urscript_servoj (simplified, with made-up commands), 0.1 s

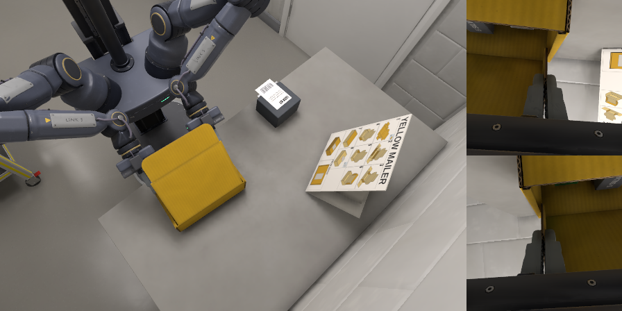R joints 23 45 43 134 -147 68 125, 501 -134 127, 87 0 -49, 1 100 2, 2. L joints 13 47 39 132 -143 71 128, 501 98 127, 88 0 -48, -1 100 -2, 2. Torso joints 494. Base. Camera 835 -83 964, -32 22 -92, 57 82 0
right: servoj([0.4081, 0.7936, 0.7569, 2.3435, -2.5689, 1.1914, 2.1852])
right: rq_move(250)
left: servoj([0.2305, 0.8283, 0.6889, 2.3049, -2.5018, 1.2476, 2.2404])
left: rq_move(250)
set_torso([0.494])
set_base([0.000, 0.000, 0.0000])

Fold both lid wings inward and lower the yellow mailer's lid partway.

right: servoj([0.4069, 0.7890, 0.7580, 2.3369, -2.5474, 1.1723, 2.1732])
right: rq_move(254)
left: servoj([0.2308, 0.8270, 0.6898, 2.3016, -2.4991, 1.2438, 2.2377])
left: rq_move(195)
set_base([0.000, 0.000, 0.0001])
